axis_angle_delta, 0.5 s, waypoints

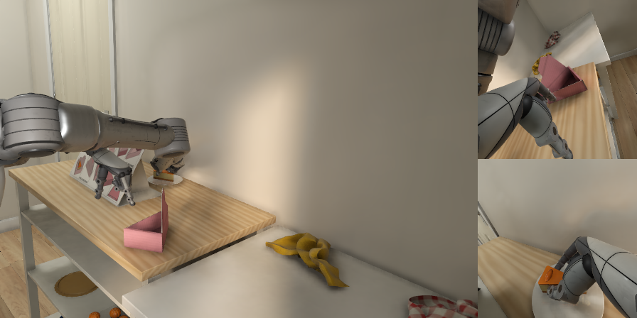R 900 -197 39, 22 64 -73, 95 -32 0, 20, tips 14 23 134, 17 71 135, 7 47 73, -11 45 65. L 428 -225 95, 0 0 -100, 5 100 0, 71, tips 9 10 133, 17 -107 136, 6 -47 81, -11 -43 72. Base. Camera -541 -737 527, 95 14 -27, 16 -98 6

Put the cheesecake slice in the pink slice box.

right position: -1.5 -2.2 3.3; gripper: 0.5; thumb: -0.1 0.5 0.0; index: 0.1 -0.5 -0.1; middle: 0.0 0.0 0.0; ring: 0.0 0.0 0.0
left position: 0.0 0.0 0.0; gripper: 7.1; thumb: 0.0 -0.1 0.0; index: 0.0 -0.5 -0.2; middle: 0.0 0.0 0.0; ring: 0.0 0.0 0.0
base: 0.0 0.0 0.0
